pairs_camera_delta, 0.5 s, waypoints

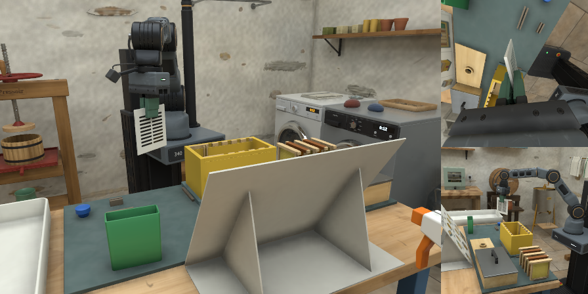R -184 -89 859, -2 97 23, -84 -14 52, 3. Base. Camera 441, -1 -96 -29

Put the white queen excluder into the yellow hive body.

position x=+88 y=-19 z=+51 rotation rx=-0.3 ry=-31.4 rz=-9.2 grip=-3
